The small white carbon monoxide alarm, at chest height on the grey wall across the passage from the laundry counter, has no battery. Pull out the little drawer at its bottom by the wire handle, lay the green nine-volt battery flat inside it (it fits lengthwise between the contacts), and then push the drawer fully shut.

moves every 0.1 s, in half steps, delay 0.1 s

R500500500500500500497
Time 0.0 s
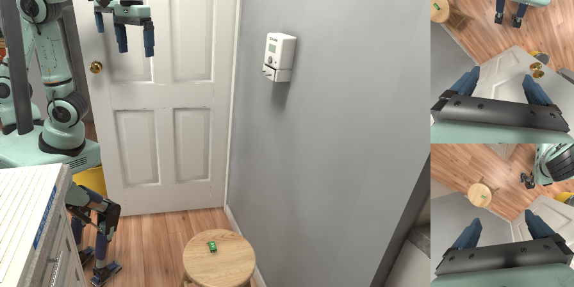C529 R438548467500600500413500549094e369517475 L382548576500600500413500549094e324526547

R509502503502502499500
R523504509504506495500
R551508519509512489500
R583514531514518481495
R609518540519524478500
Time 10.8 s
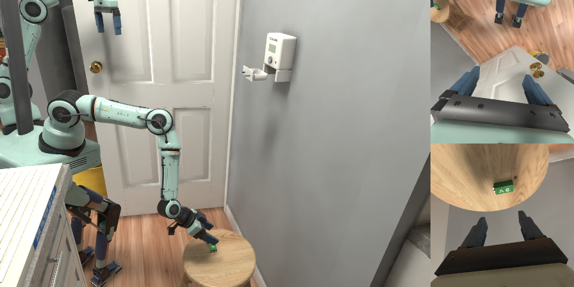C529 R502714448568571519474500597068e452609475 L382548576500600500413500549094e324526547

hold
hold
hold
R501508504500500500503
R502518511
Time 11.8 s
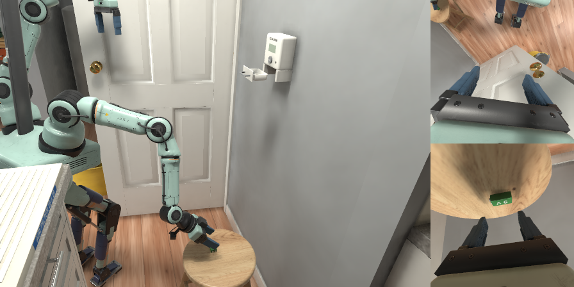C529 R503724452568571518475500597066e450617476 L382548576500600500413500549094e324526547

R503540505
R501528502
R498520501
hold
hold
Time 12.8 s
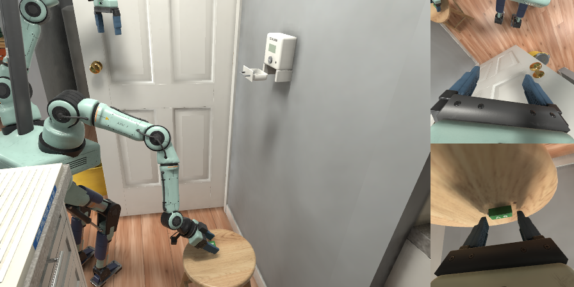C529 R503730453569571518475500597055e449623476 L382548576500600500413500549094e324526547

hold
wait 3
R503486501
R501470502
R502438503
R500410507
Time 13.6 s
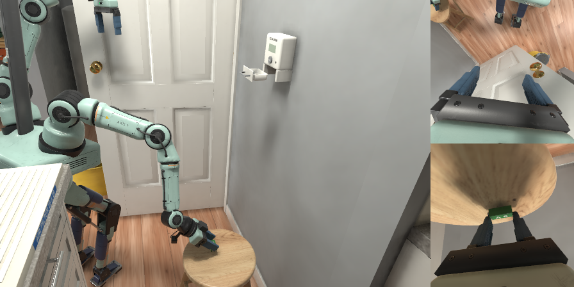C529 R504726453568571518475500597045e450619477 L382548576500600500413500549094e324526547

R503380519
R506358530500498500500
R510344539
R511336545e494338538
R514334549e482334534
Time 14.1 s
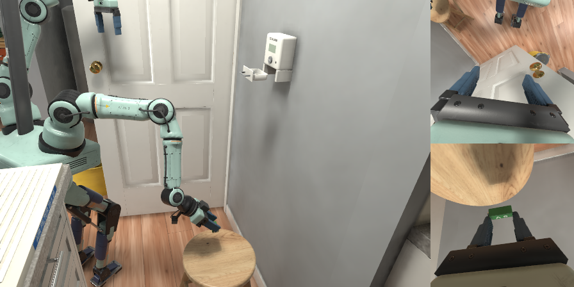C529 R505700458569571518475500597045e452594484 L382548576500600500413500549094e324526547

R514334553e467334530
R514334553e454336524
R513334552
R514332549500498500500
R512332547
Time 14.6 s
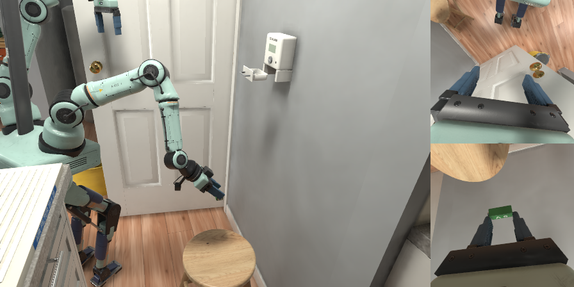C529 R508668468568571518474500597045e444562489 L382548576500600500413500549094e324526547

R514330549
R512330550
R511330553
R509336552500498500500
R508352548
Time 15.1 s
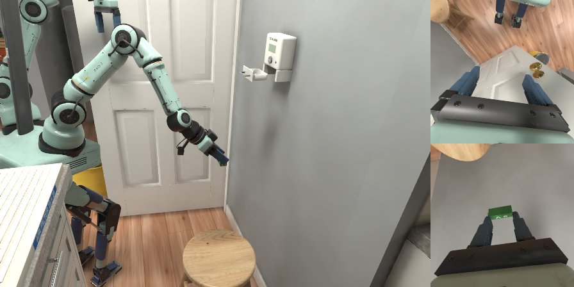C529 R510638477568571518474500596045e429541486 L382548576500600500413500549094e324526547

R509368542
R509384535500500500500
R510394532
R509402528
R507408529
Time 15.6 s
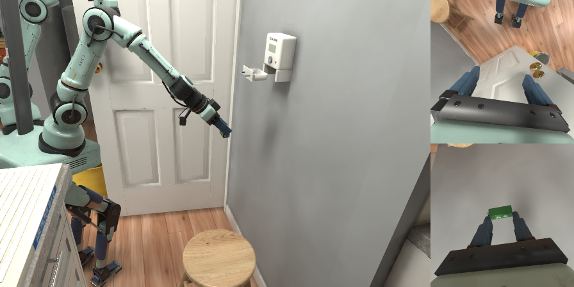C529 R511612486568571519473500596045e410527476 L382548576500600500413500549094e324526547

R507406529
R510392532500500500500
R513374537e465484495
R514356542
R514346542
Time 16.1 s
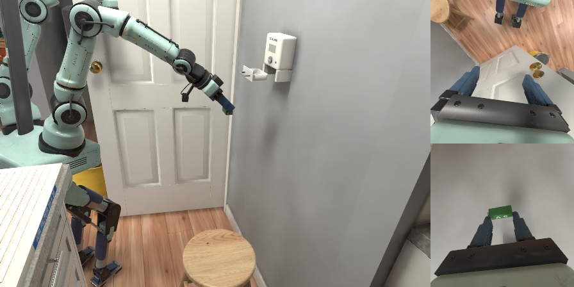C529 R513591492568571520472500596045e403524474 L382548576500600500413500549094e324526547

R513342537
R517342525
R530356519
R546376515
R569412521
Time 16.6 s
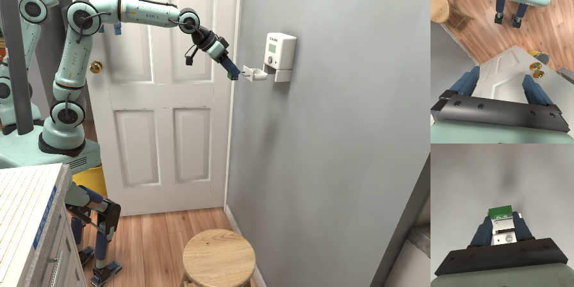C529 R518561498568571519473500596045e404524475 L382548576500600500413500549094e324526547

R590444526
R596476527
R592498525
R571508520
R549510515
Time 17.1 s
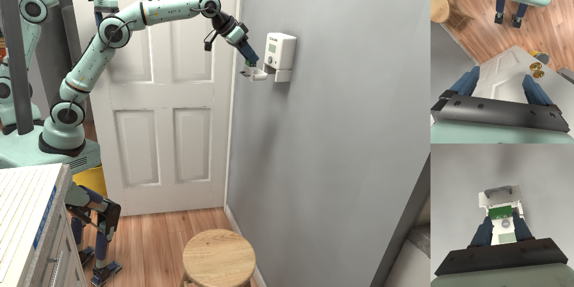C529 R534556502567572519473500596045e424536483 L382548576500600500413500549094e324526547

R527506508
hold
hold
hold
hold
R501512502
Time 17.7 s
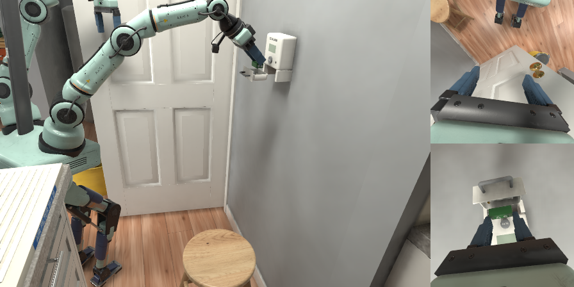C529 R538556504568571519473500596045e428540485 L382548576500600500413500549094e324526547

R499524503
R499530503
R497530502
R498524501
R499520503
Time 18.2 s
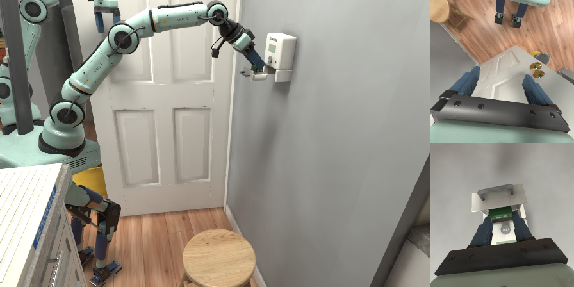C529 R538561504568571519473500596045e426538484 L382548576500600500413500549094e324526547

R501516504
R499510506
R497508507
R497506509
R498510508
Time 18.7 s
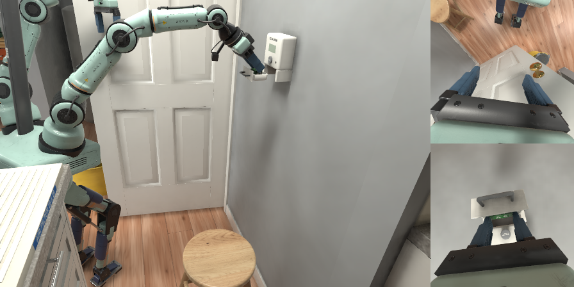C529 R537563504568571519473500596045e425537484 L382548576500600500413500549094e324526547

R500514507
R501516504
R501518502
hold
hold
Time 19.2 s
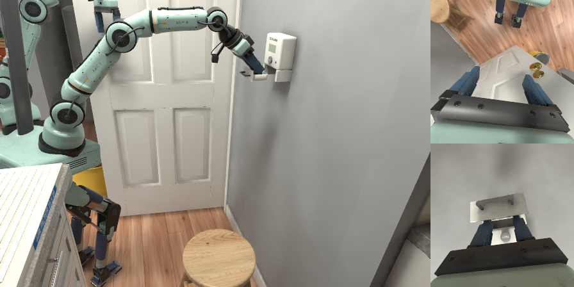C529 R538565504568570519473500596045e424537484 L382548576500600500413500549094e324526547

hold
hold
R501504504500498500514
R499500503500498500507
R498502511501498502500
hold
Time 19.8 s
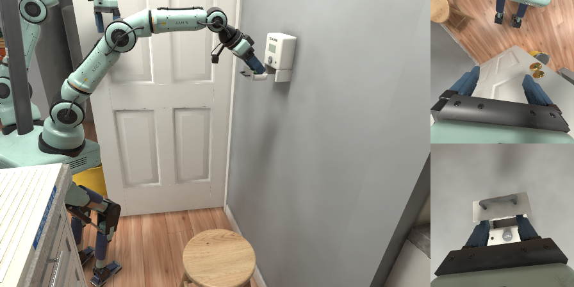C529 R538565504569570519473500596051e424536484 L382548576500600500413500549094e324526547

hold
R499498506
R499488506
R499474506
R498472501
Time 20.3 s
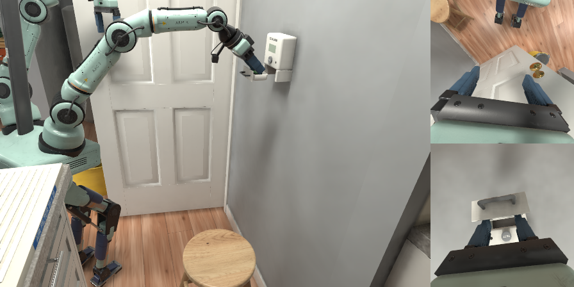C529 R537564505568571519473500596052e425537484 L382548576500600500413500549094e324526547

R499476496500500500476
hold
R501500497
R500510500
R500518500
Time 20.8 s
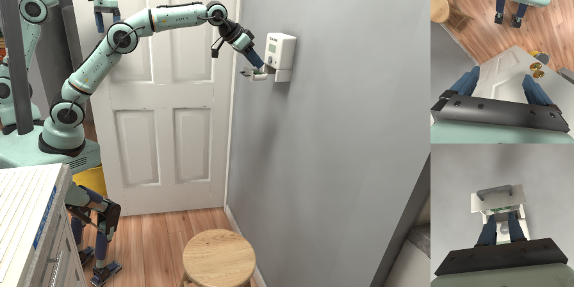C529 R537561504568571519473500596028e425537484 L382548576500600500413500549094e324526547

R500518500
R500518500
R500518500
R501516502
R501512502
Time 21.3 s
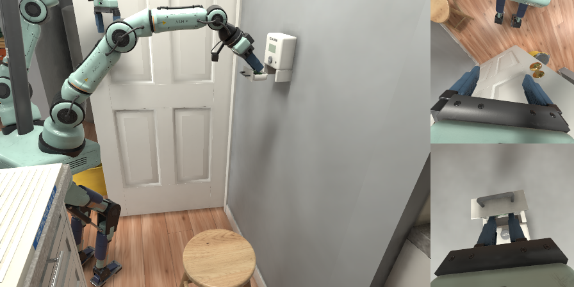C529 R537564504568570519473500596028e424536484 L382548576500600500413500549094e324526547

hold
hold
hold
R500504500499500503503
R497494499499500503516
R489480495
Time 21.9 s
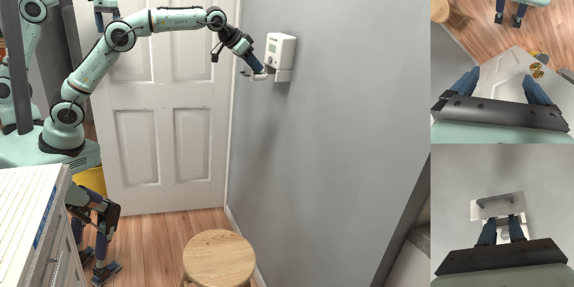C529 R537564504569570519473500596043e424536484 L382548576500600500413500549094e324526547

R478464493501500502522
R452460486500500500500
R432472481
R421496476
R422518478
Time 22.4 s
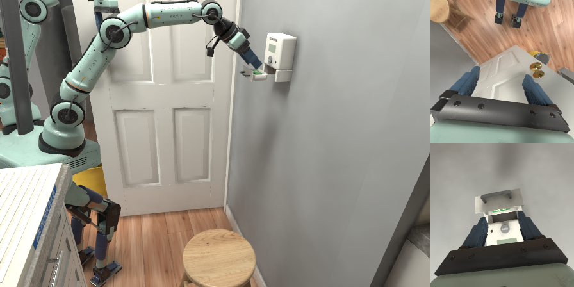C529 R530558502568570519473500596066e415530480 L382548576500600500413500549094e324526547

R443542483
R466554492501500502505
R484554498
R496542501
R500526500500500500497
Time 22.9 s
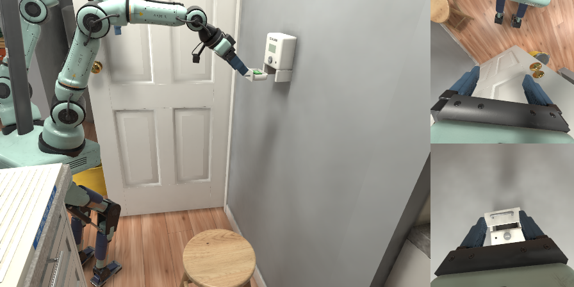C529 R521566500568571520473500596071e407525477 L382548576500600500413500549094e324526547

hold
hold
hold
hold
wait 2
R506502501
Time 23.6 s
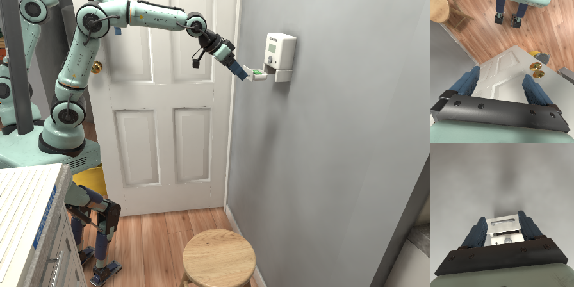C529 R521569500568570520473500596068e407525477 L382548576500600500413500549094e324526547

R512502504
R527502508
R542502513
R554502516
R564502520
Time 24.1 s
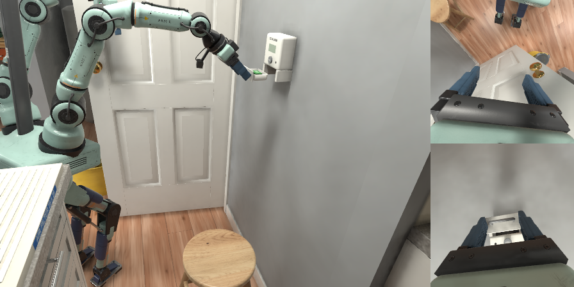C529 R527569501568571519473500596068e413528479 L382548576500600500413500549094e324526547

R571502520
R574502520
R570502518
R563502515
R549502512
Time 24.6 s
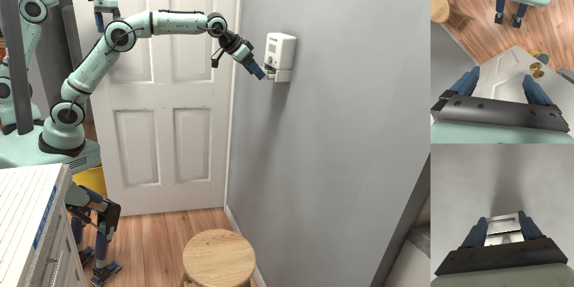C529 R540569505568571519473500596068e427539485 L382548576500600500413500549094e324526547

R536502510
R524502508
R518500505
R512500504
R511500502
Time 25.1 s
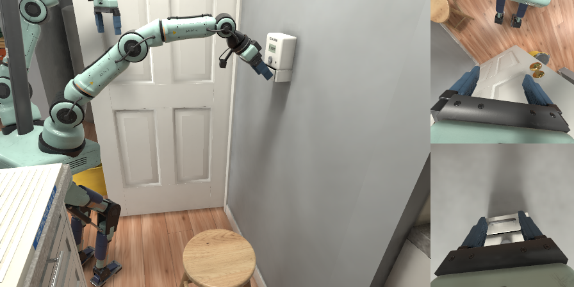C529 R545569506568571519473500596068e433545487 L382548576500600500413500549094e324526547

hold
hold
hold
hold
R500498500501500497504
R488496496501500497507
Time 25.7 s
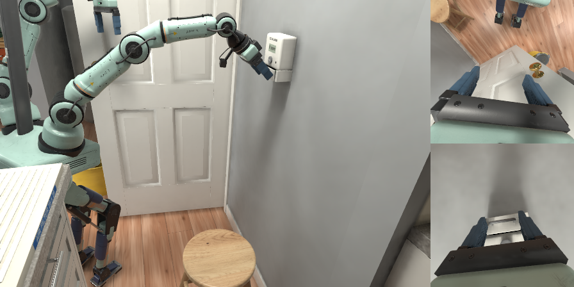C529 R545569506567571519473500596068e433546487 L382548576500600500413500549094e324526547

R463492489
R436490480499498498504
R413482474
R404482473
R404482473
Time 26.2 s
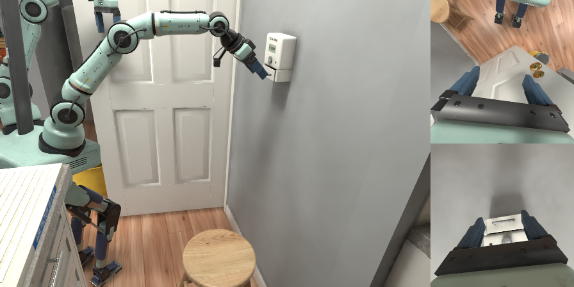C529 R535567503569570519473500596079e420533482 L382548576500600500413500549094e324526547

R411484476501500502500
R425486478
R444490485501500502504
R467494491
R485498496498500501497
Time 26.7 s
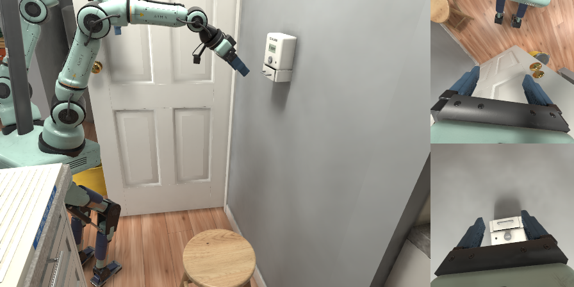C529 R520564499568570520472500596083e406525476 L382548576500600500413500549094e324526547

hold
hold
hold
hold
hold
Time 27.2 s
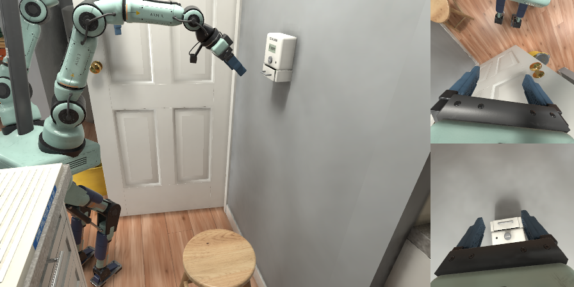C529 R519564499568571519472500596080e405524476 L382548576500600500413500549094e324526547

hold
hold
hold
hold
hold
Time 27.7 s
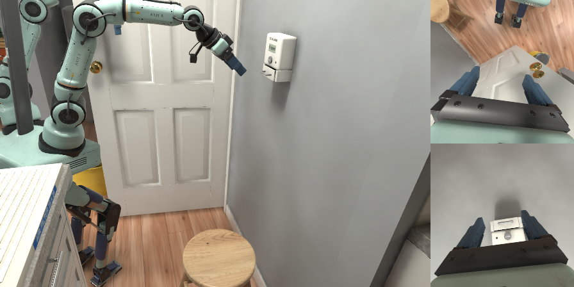C529 R519564499568571519472500596080e405524476 L382548576500600500413500549094e324526547

done
